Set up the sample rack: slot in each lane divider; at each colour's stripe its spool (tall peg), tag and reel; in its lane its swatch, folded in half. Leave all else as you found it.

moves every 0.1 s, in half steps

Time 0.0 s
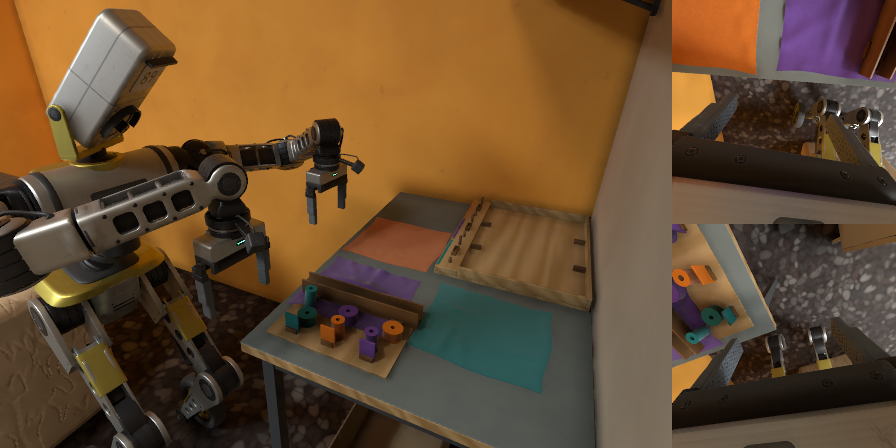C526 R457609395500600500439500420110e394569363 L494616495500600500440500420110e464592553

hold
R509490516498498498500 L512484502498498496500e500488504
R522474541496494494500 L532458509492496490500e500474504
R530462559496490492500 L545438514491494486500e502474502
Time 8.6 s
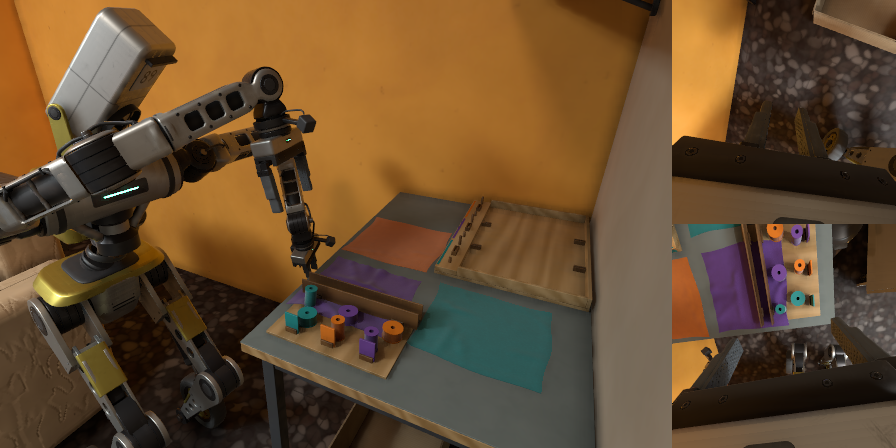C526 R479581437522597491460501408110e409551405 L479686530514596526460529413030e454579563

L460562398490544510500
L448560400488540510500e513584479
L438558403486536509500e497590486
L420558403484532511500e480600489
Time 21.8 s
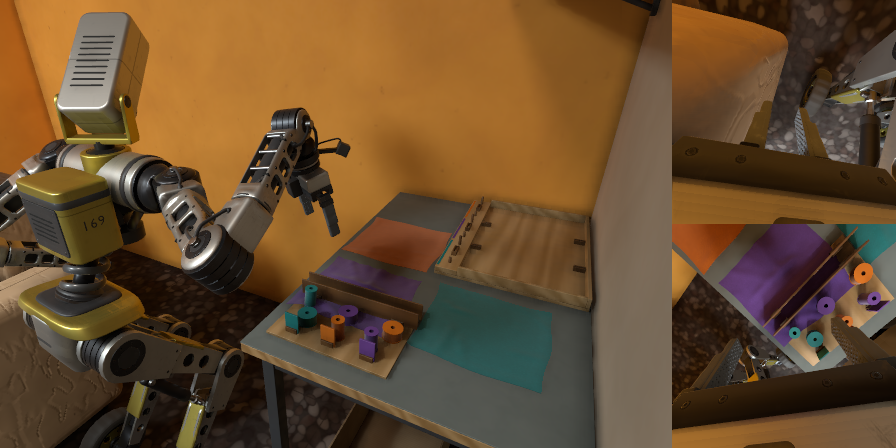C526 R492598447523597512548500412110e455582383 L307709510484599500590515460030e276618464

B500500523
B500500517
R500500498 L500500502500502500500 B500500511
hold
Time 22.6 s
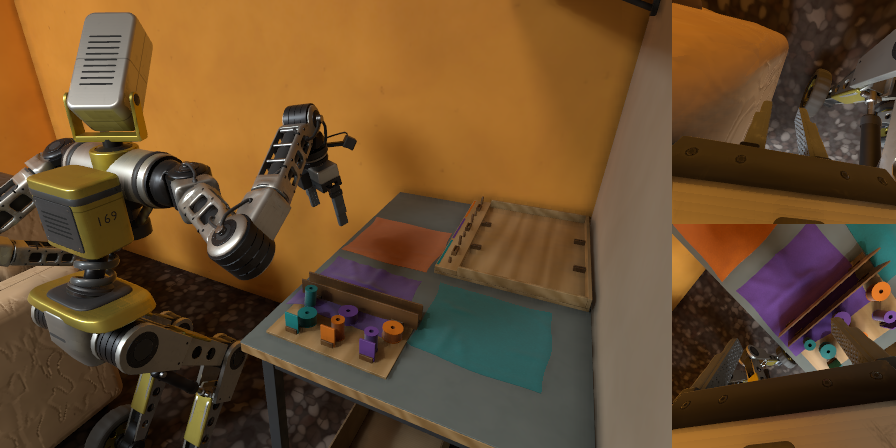C526 R497598459522597514552500415110e462582392 L309709514484599499592515463030e279618464

B544500500
B552500500
B559500500
B563500499
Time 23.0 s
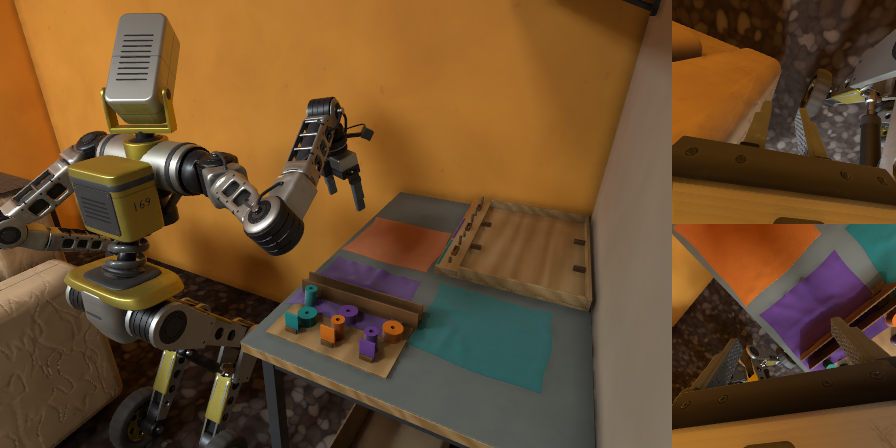C526 R508598480522597514552500415110e472582411 L320709535484599499592515463030e289618483

B566500499
B568500499
B569500499
B567500499
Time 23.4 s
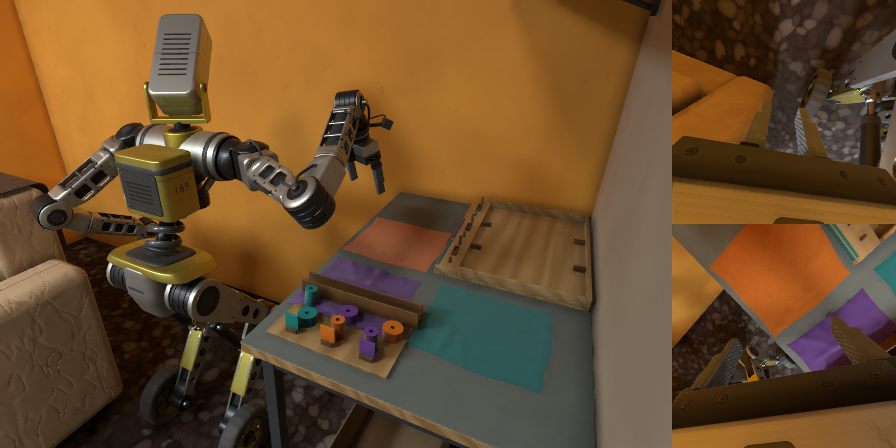C526 R522598505522597513552500415110e486582437 L334709561484599499591515462030e303618509

B563500500
B558500500
B552500500
B545500499
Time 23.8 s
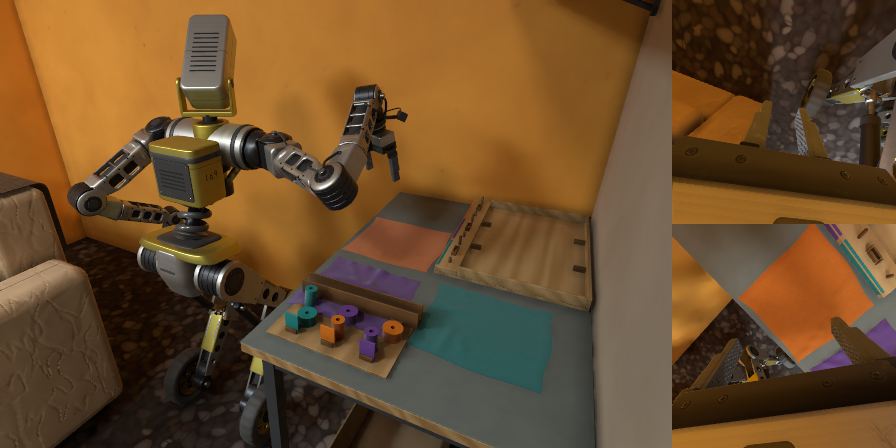C526 R534598526522597513552500414110e499582459 L346709582484599499591515462030e316618531

B536500499
B526500500
B516500500
hold
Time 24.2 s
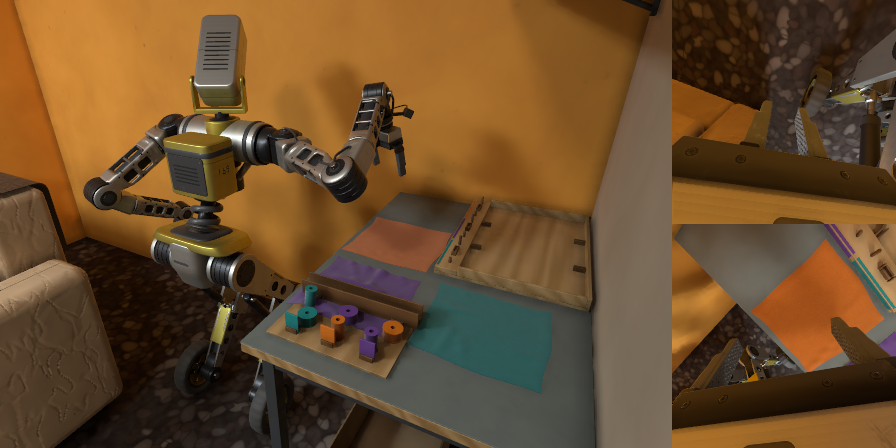C526 R539598535522597513552500414110e504582470 L351709591484599499591515462030e321618542

hold
hold
hold
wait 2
B500500499
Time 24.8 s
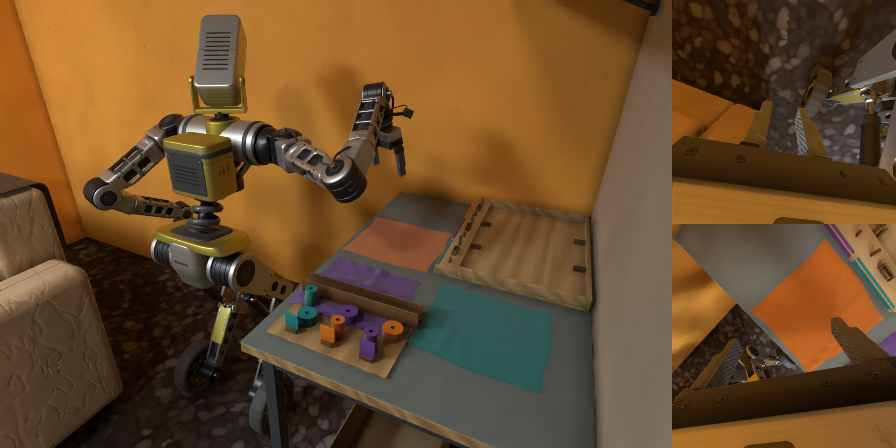C526 R538598535522597513552500414110e504582470 L351709591484599499591515462030e321618542

B501500491
B502500477
B503500461
R500500498 B504500447
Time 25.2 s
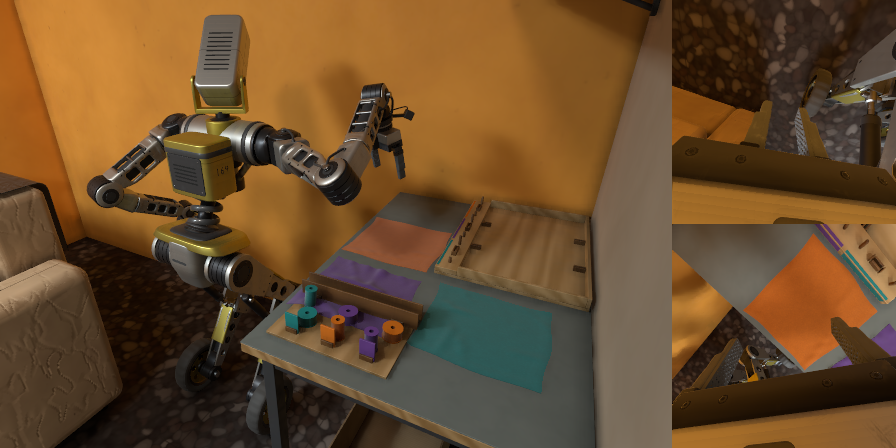C526 R537598527523597512546500411110e499582464 L354709595484599500589515457030e322618548

L502500502 B505500437
R500500498 B505500431
B505499429
B505499431
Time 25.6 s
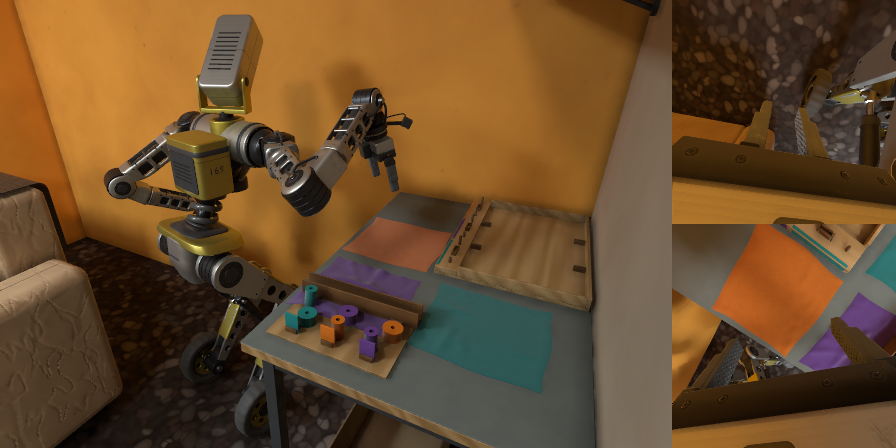C526 R532598504525597507528500404110e481582450 L366709607484599504578515440030e324618568

B505500436
B504500444
B503500456
B502500471
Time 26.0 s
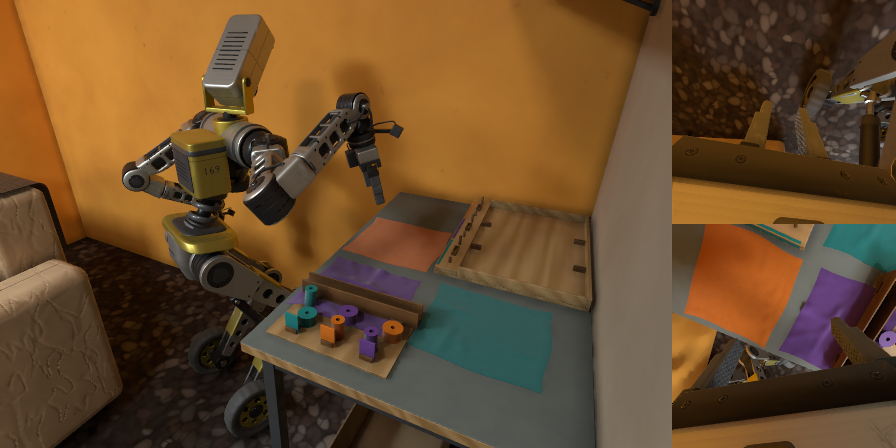C526 R523598485526597503511500401110e465582441 L377709616485599506567515427030e330618584

R500500502 L498500500 B501500486
R502500504 B503500492
R502500502 B507500485
R500500500 B513500471
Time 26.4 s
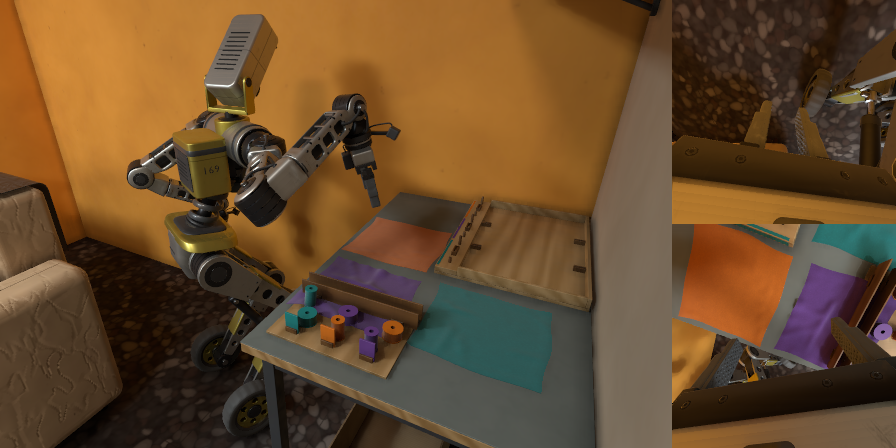C526 R522598482526597502507500400110e462582440 L381709618485599507564515424030e332618588

B519499457
B523499445
B527498436
R498500498 B530498430
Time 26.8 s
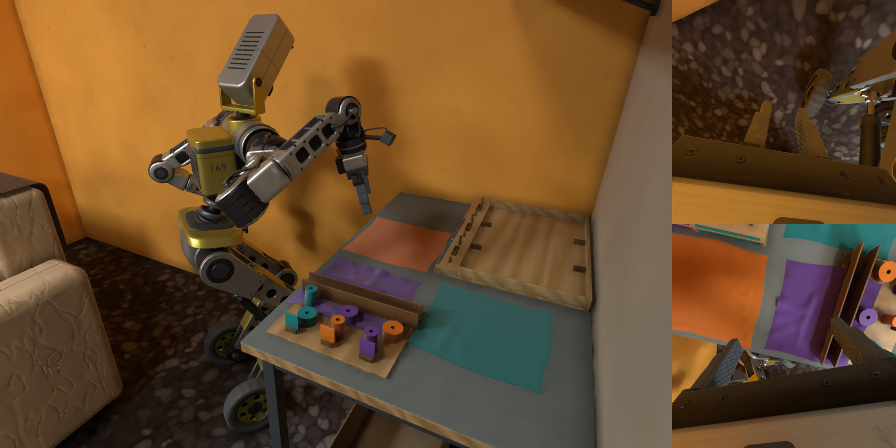C526 R517598471526597498491500400110e451582439 L399709627487599509551515416030e347618605

L502500500 B532498426
B532498424
B532498425
B530498429
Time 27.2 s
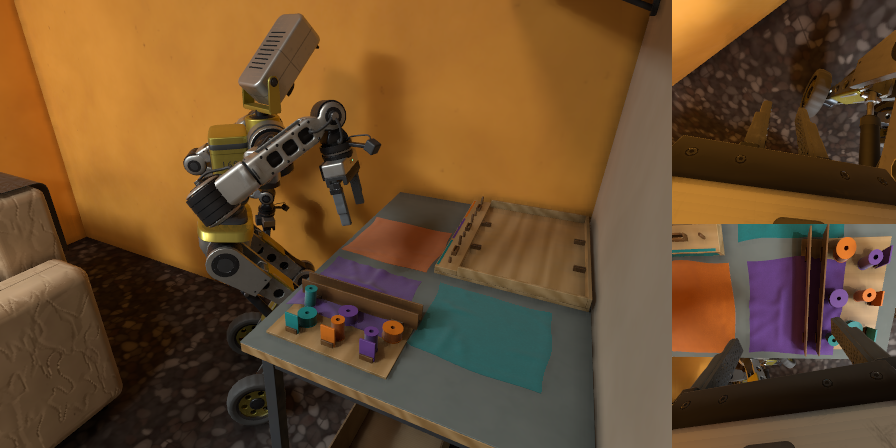C526 R508598456525597492469500405110e437582440 L429709635489599512531515406030e373618626

B527498436
B524498444
B519499454
R502500500 B514500467
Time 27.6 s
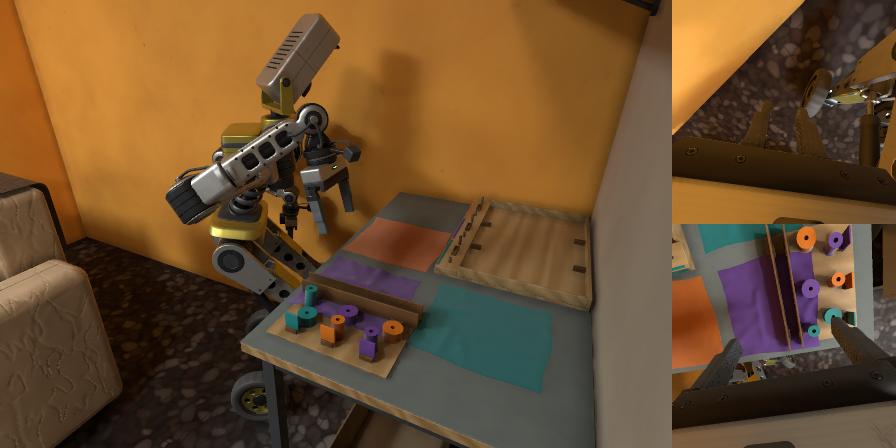C526 R500598447523597488453500412110e426582443 L452709636491599514515515402030e395618637

L498500500 B508500480
R502500500
L498500500
hold
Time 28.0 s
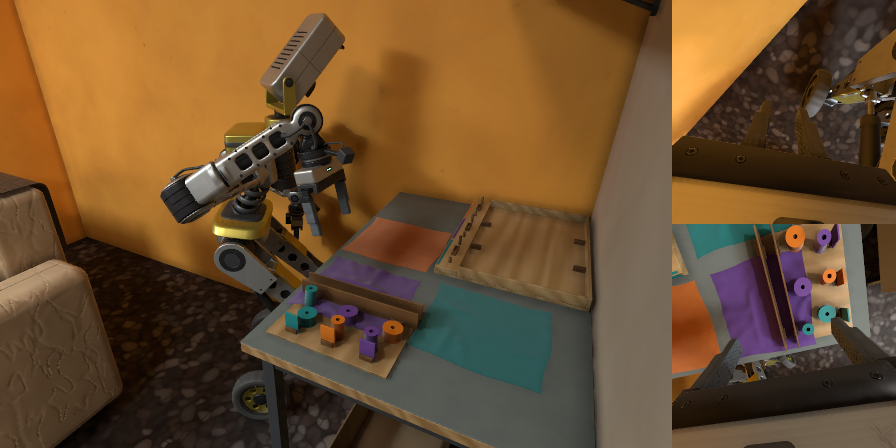C526 R498598445522597487450500413110e424582443 L456709636491599514511515402030e400618638

hold
hold
R506530504498500496460e475492515
R512562506496498492460e457492526
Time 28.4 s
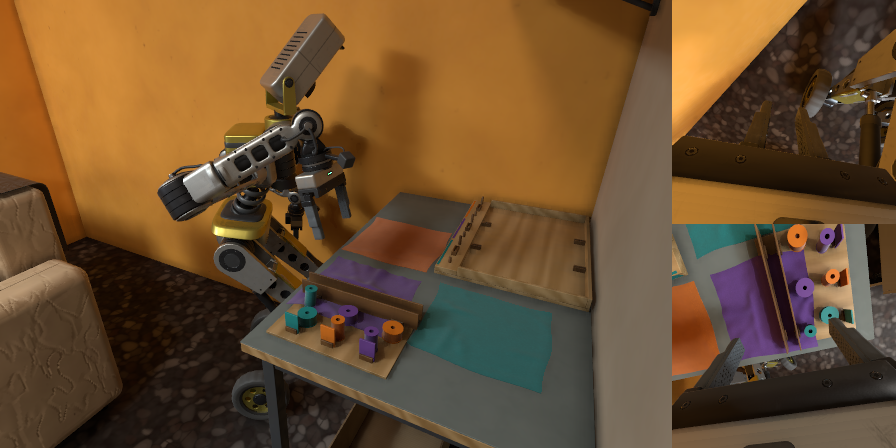C526 R499602446524596486450500413089e422582445 L456709636492599514511515402030e399618638

R512574506494498490460e457504528 Le502500500
R514574507494498488460e465514525 Le502498500
R514574507494498488460e471516525
R514576507494498490487e479512519
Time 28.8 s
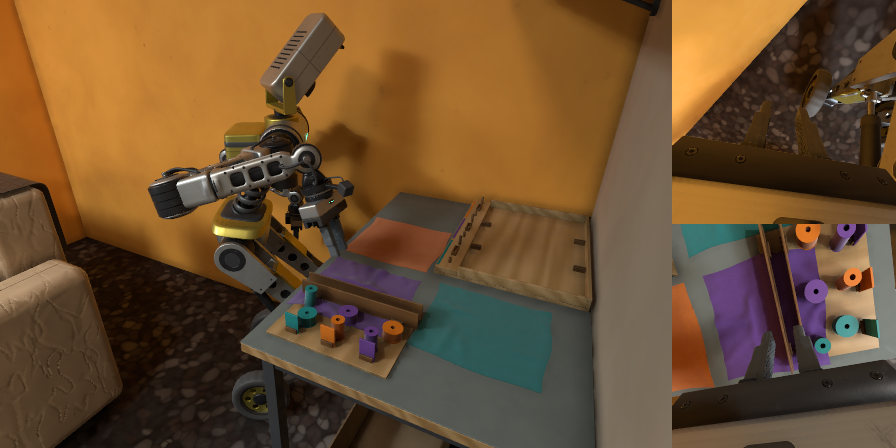C526 R502619447532593483452500412022e415583450 L456709636492599514511515402030e400618638

R516574505494498490500e483510515
R518566501494500490500e490508510
R512540500
hold
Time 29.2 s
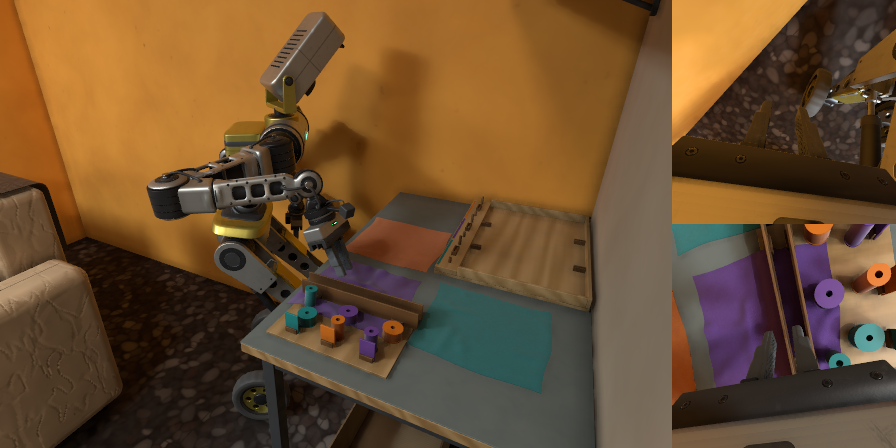C526 R505630447537591480452500412022e413585452 L456709636491599514511515402030e400617638

hold
hold
hold
hold
R506522498
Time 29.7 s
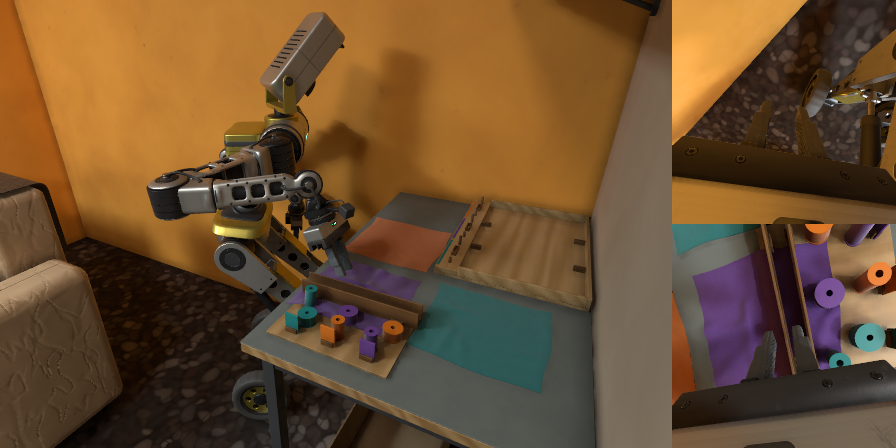C526 R505630447537591480452500412022e413585452 L456709636492599514511515402030e400617638

R512546494
R514556491498500500500e512504488
R512550492e512508488
R508530496
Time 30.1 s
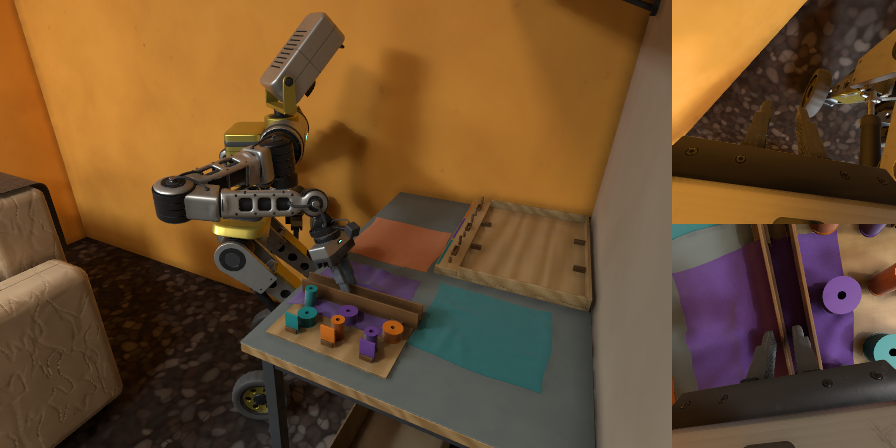C526 R507641446537591479452500412022e415585450 L456709636492599514511515402030e400617638

hold
hold
hold
R500500502500500500478
hold
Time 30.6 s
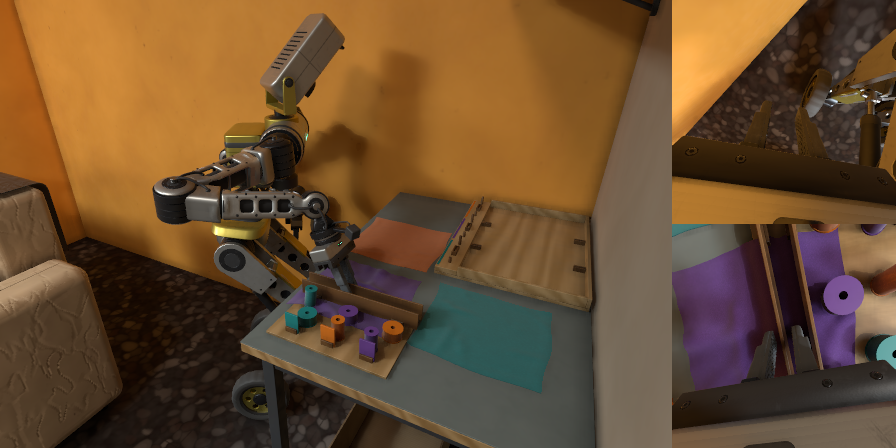C526 R508642446537591479452500412007e416585449 L456709636492599514511515402030e399618638

hold
hold
hold
hold
R500488500
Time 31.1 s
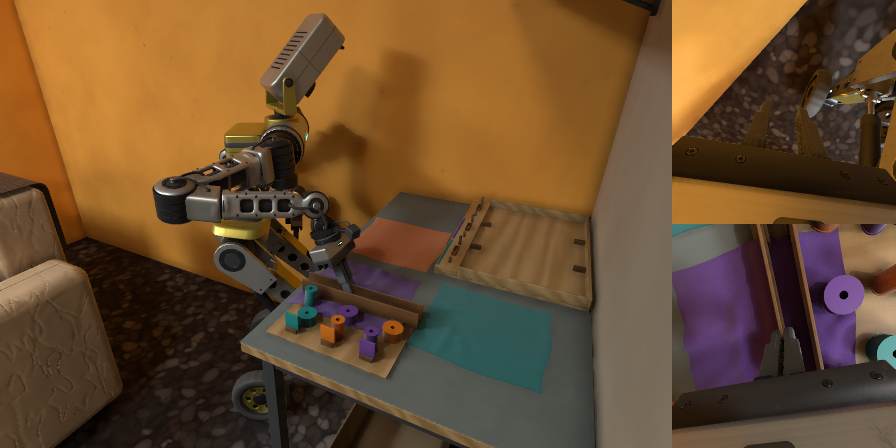C526 R508641446537591479452500412003e416585449 L456709636492599514511515402030e399618638

R502478500
R504474500
R504472498
R508462500
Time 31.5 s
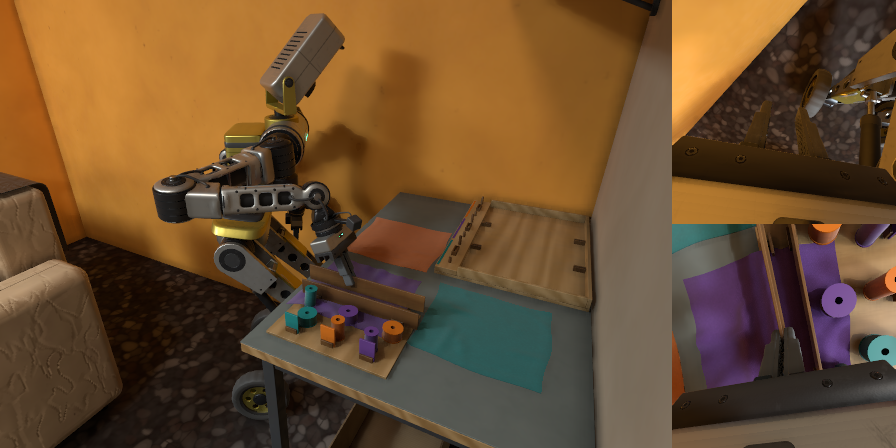C526 R508635446537591479452500412003e416585449 L456709636492599514511515402030e399618638

R512454504
R514450507e517504487
R518452509e523506483
R543468520e553498464
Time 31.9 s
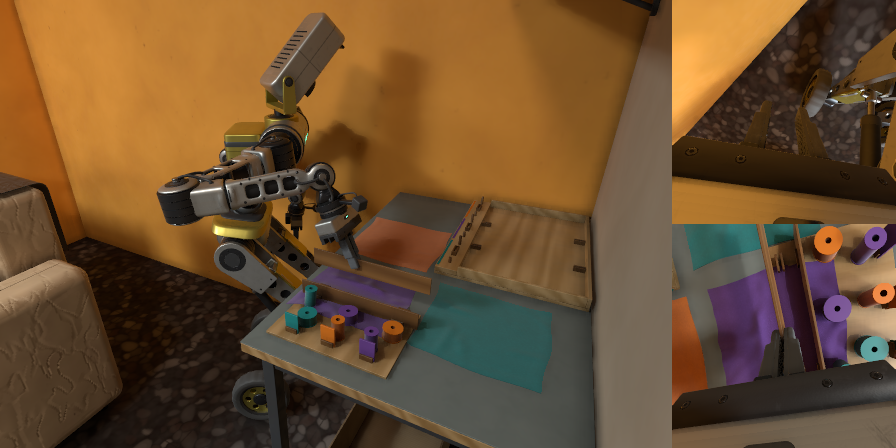C526 R512625448537590479452500412003e420585446 L456709636492599514511515402030e400617638

R571488533e590488448
R586498540
R590498542
R590496544500498498500
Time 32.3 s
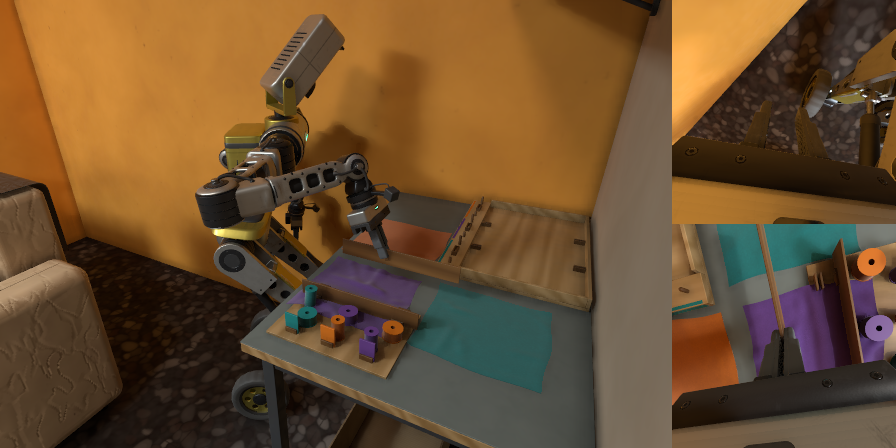C526 R530624456537591479452500412003e443582436 L456709636491599514511515402030e399618639

R588500546
R586502544
R586502544
R586498544e606492510
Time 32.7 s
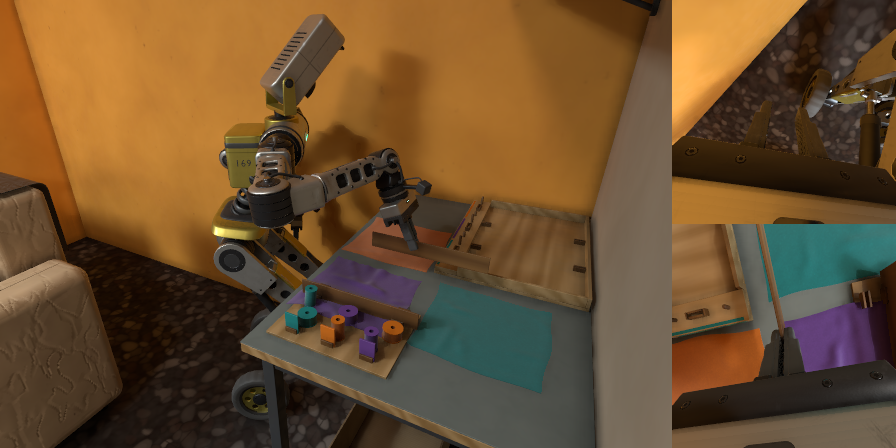C526 R549624466537591480452500412003e468581434 L456709636492599514511515402030e399618639

R584498543e601490518
R584500541e595492524 Le502500498
R586502542e593496532
R592498542e591496538
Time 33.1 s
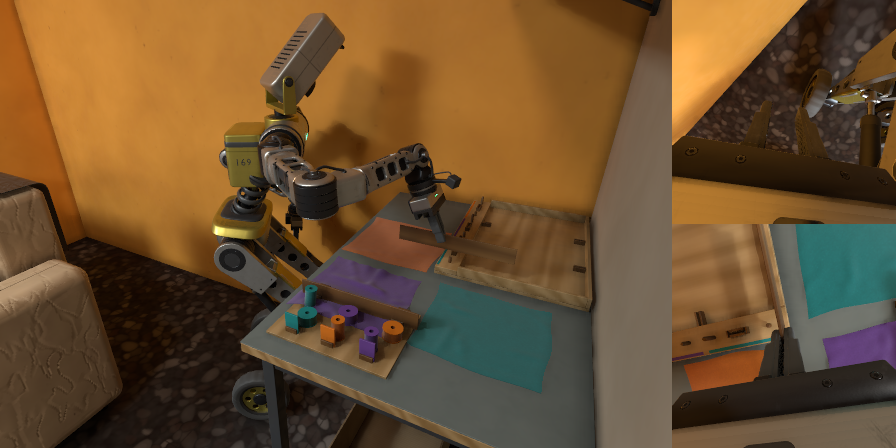C526 R568625475537591480452500412003e490579439 L456709636492599514511515402030e400618638

R594496544e590494546
R592496546e584494551
R588498548
R586496548
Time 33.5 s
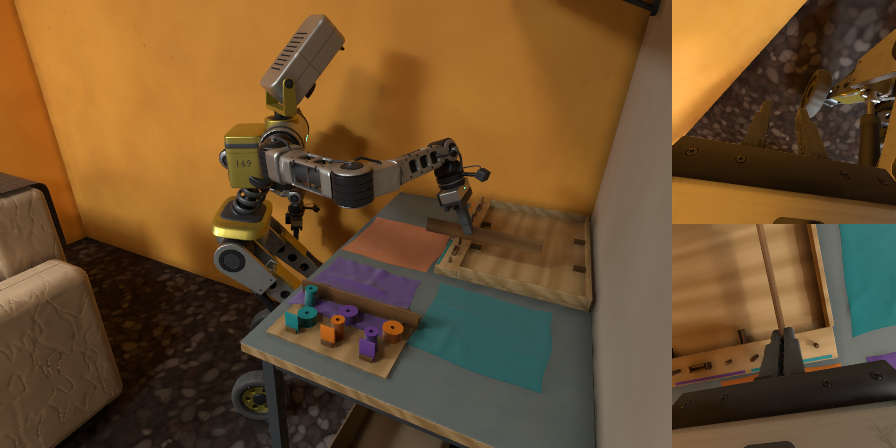C526 R587624485537591480452500412003e509578451 L456709636492599514511515402030e399618638

R580494543
R549496526
R516498509
hold
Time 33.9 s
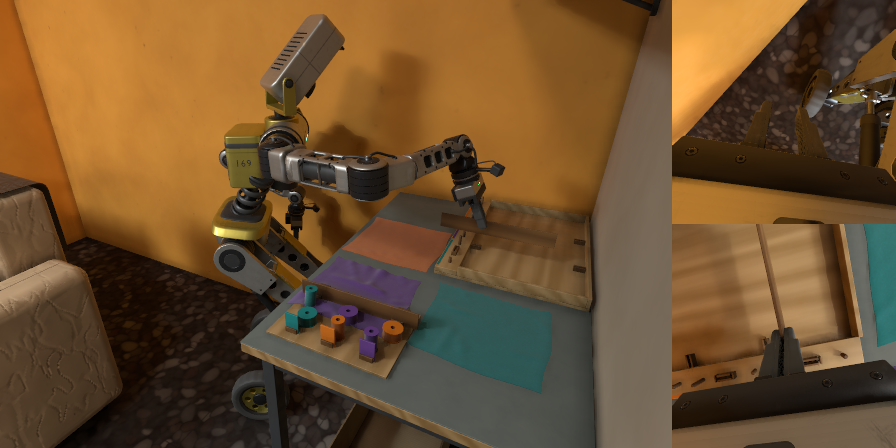C526 R596623490537590480452500412003e517578459 L456709636492599514511515402030e399618638

hold
R542508502
R582518503
R598524506
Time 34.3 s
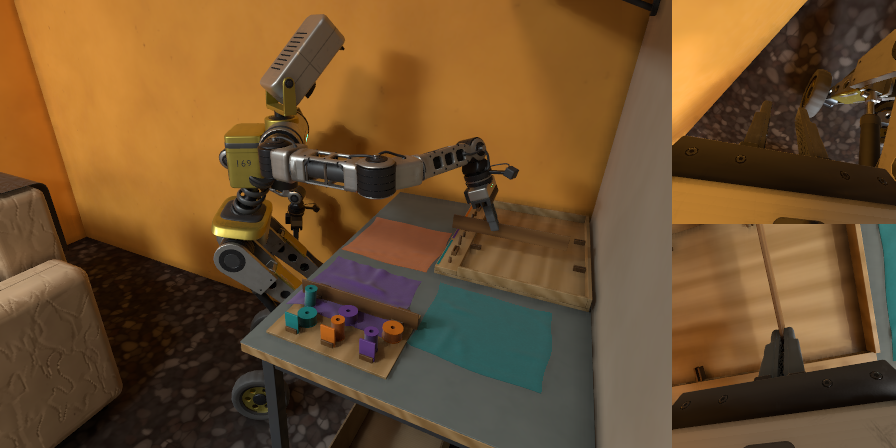C526 R607626491537591480452500412003e522579465 L456709636491599514511515402030e399618638

R592524502e551506584
R570536497500500498500
R544544494
R520534493
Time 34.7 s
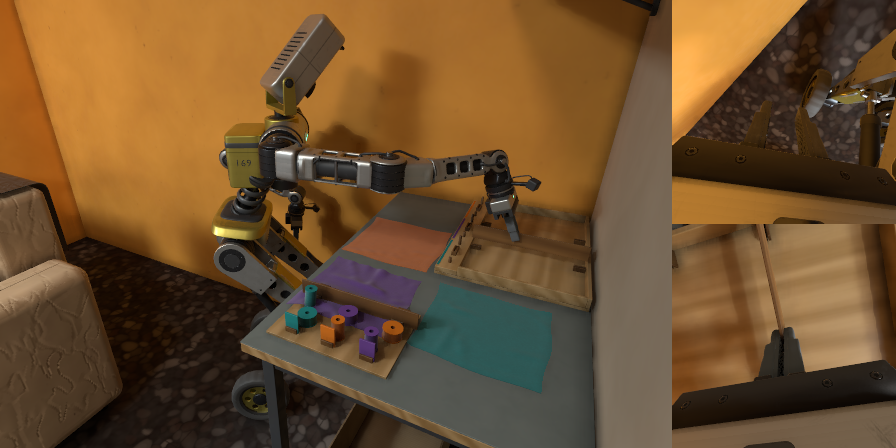C526 R620634490537591480452500412003e530582480 L456709636492599514511515402030e399618638

hold
hold
R500500500
hold
R500504500
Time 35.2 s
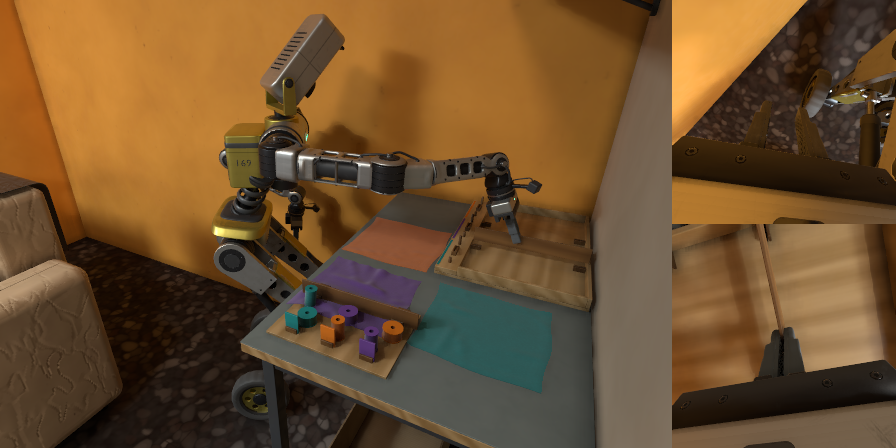C526 R620634490538591480452500412003e531583481 L456709636492599514511515402030e399618638

R500508500
R500510498
R500512498
R498512498
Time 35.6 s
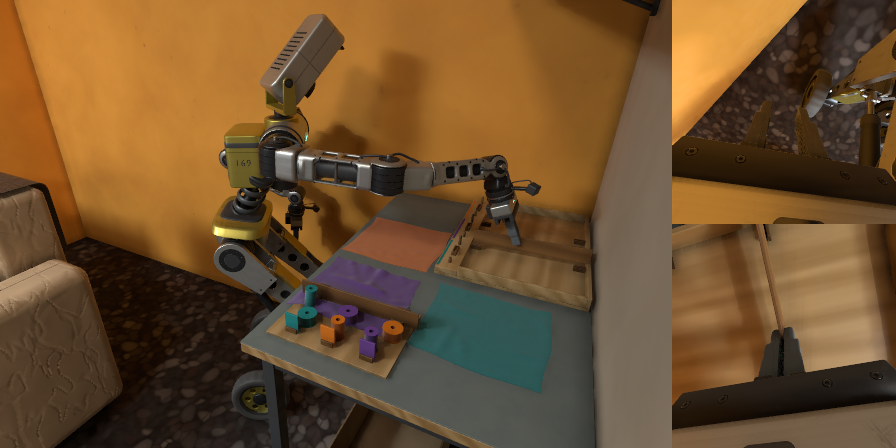C526 R621636490539590479452500412003e530584480 L456709636492599514511515402030e399618638

R498496500
hold
hold
R502500500
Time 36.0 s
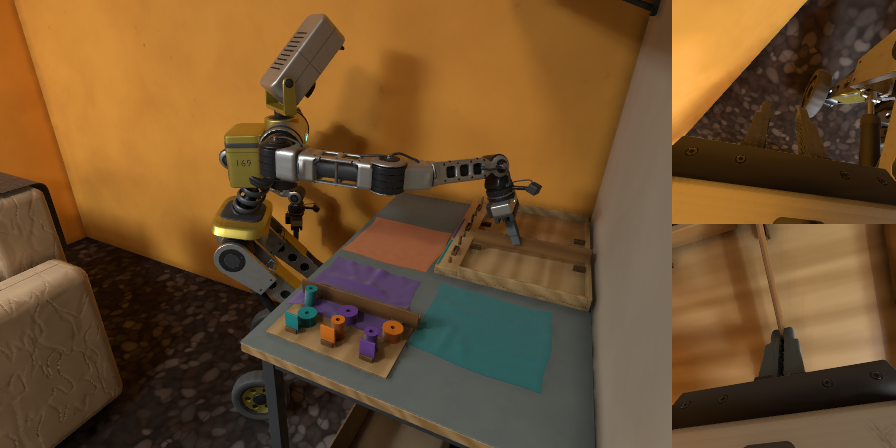C526 R620635490537591480452500412003e531584481 L456709636492599514511515402030e399618638

hold
hold
R498500502
R496500504
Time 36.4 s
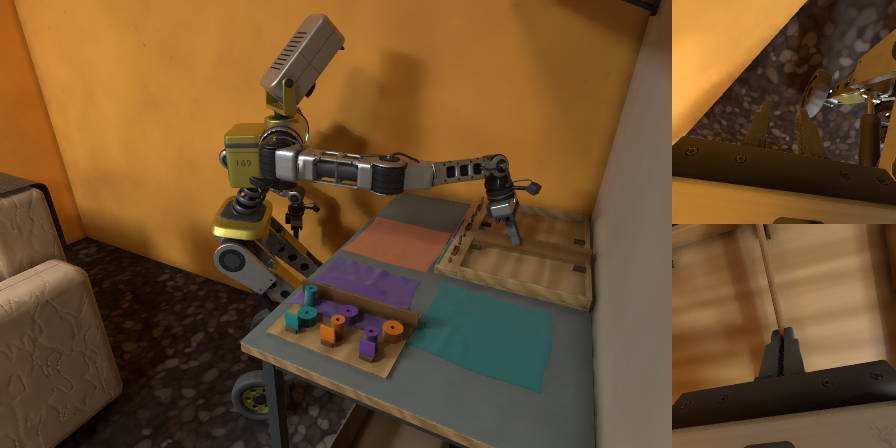C526 R620635490538591480452500412003e531584481 L456709636492599514511515402030e399618638

R496502502
R498504500
R500508500
R500508500
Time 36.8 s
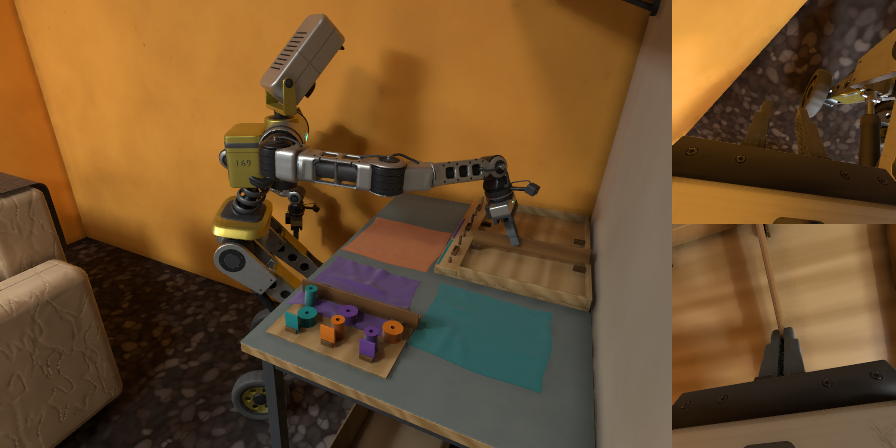C526 R620636490538590479452500412003e530584480 L456709636492599514511515402030e399618638

R500510500
R498512500
R500498500
hold
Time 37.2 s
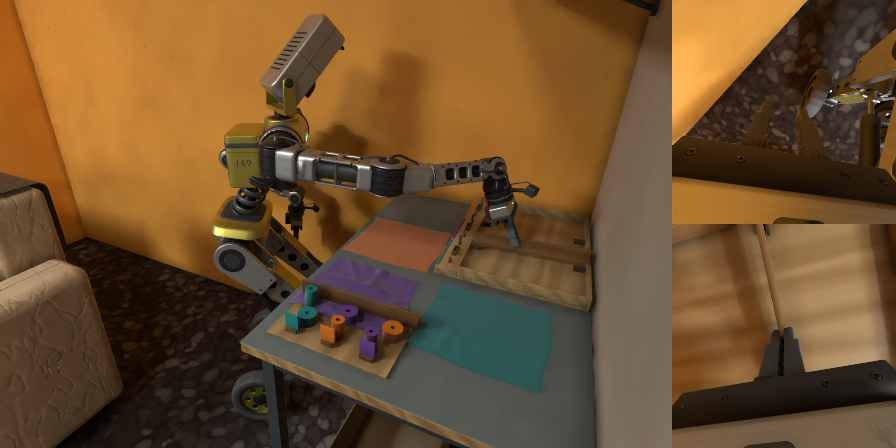C526 R620637490538590480452500412003e530585480 L456709636492599514511515402030e399618638

hold
hold
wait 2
R496496502
R492492504
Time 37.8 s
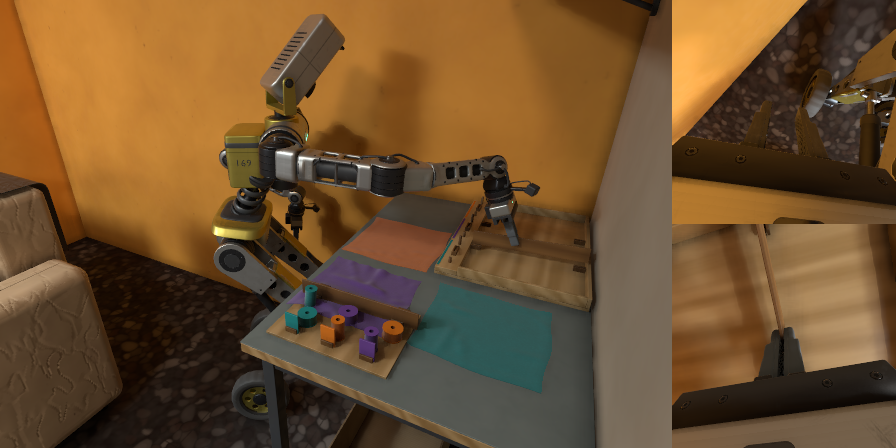C526 R619636491538591480452500412003e530584480 L456709636492599514511515402030e399618638

R492490504
R492492504500500502500
R492498504504500508500
R494506504508500512500
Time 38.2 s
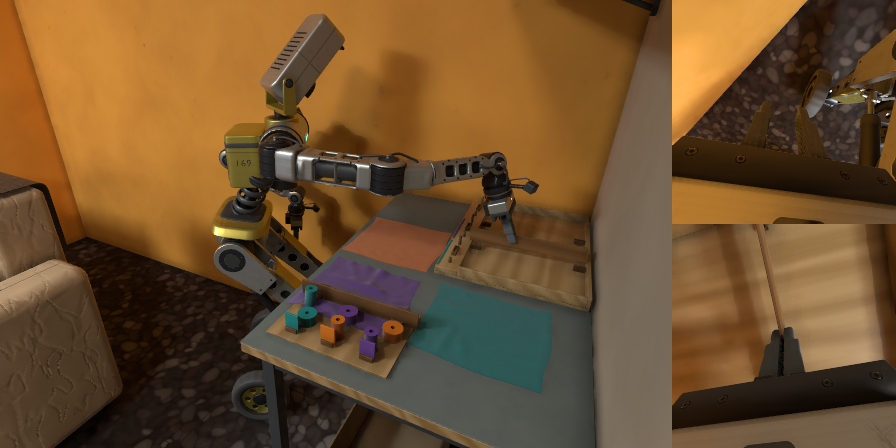C526 R618635491534592482452500412003e530584479 L456709636492599514511515402030e399618638

R496506504506500510500
hold
R500500500
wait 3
R502498500
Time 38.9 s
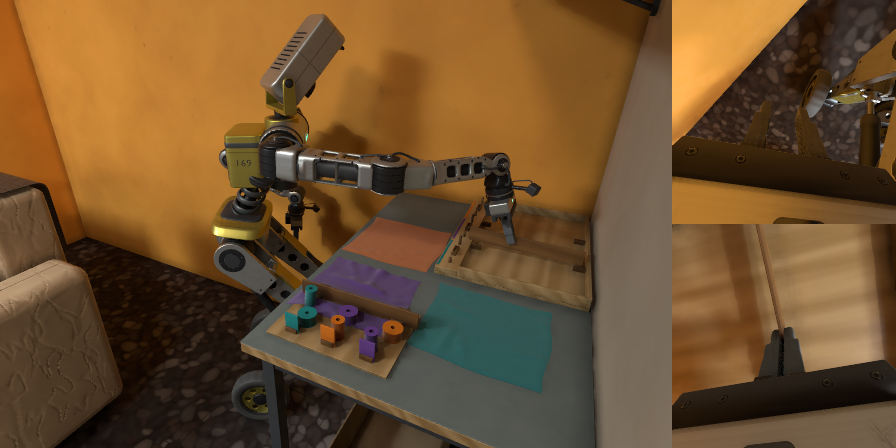C526 R617636492531594483452500412003e531584481 L456709636492599514511515402030e399618638

R504498498
R504498496
R504500496
R506500498
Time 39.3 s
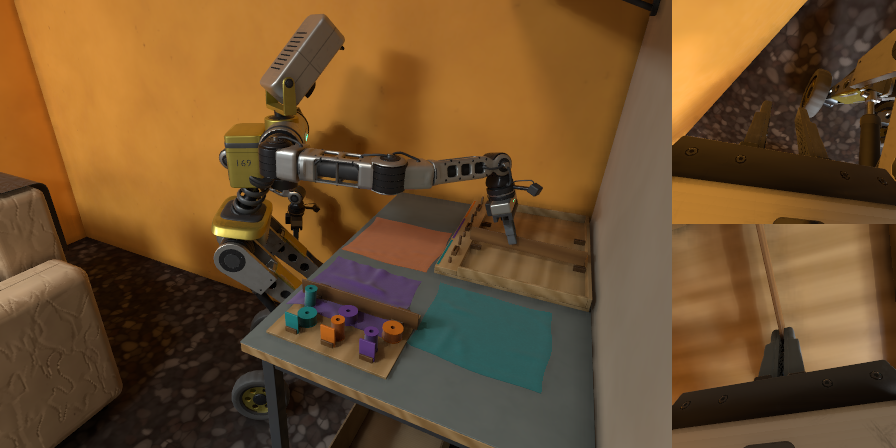C526 R618636491531594483452500412003e531584482 L456709636492599514511515402030e399618638

R506500498
R504500498
R502500496
R502502496
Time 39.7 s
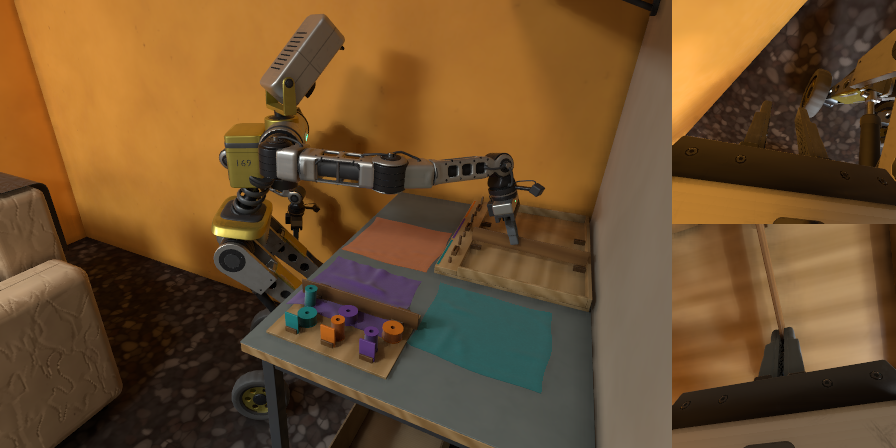C526 R619636491531594483452500412003e532584484 L456709636492599514511515402030e399618638

R502500498
R504500500
R504498498
R504500496
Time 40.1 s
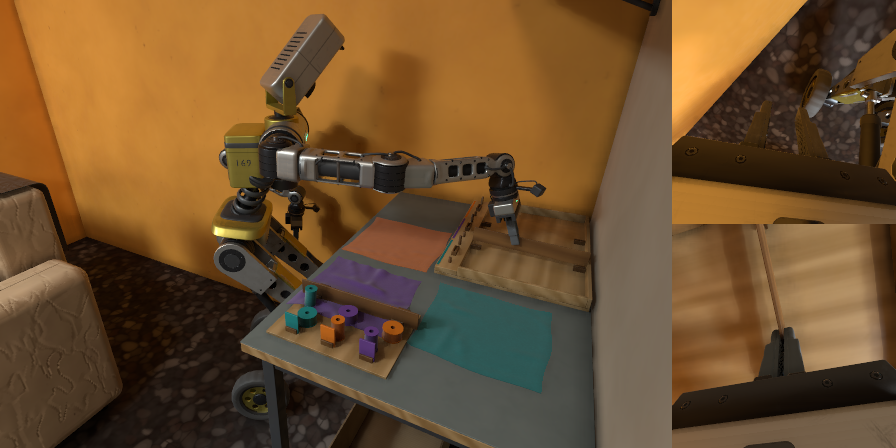C526 R620636490531594483452500412003e532584485 L456709636492599514511515402030e399618638

R500500500
hold
hold
hold
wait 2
